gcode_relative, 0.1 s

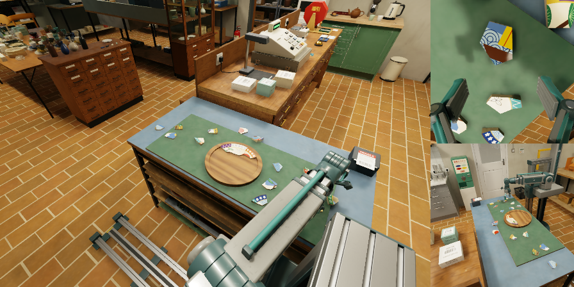R -61 -487 875, 1 0 -100, -55 83 0, 86. Base. Camera 4 103 1601, 43 -60 -68, -81 -59 0

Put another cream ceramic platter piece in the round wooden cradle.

G91 G1 X-20.4 Y3.8 Z-0.6 A0.1 B0.2 C-8.5 S85.6
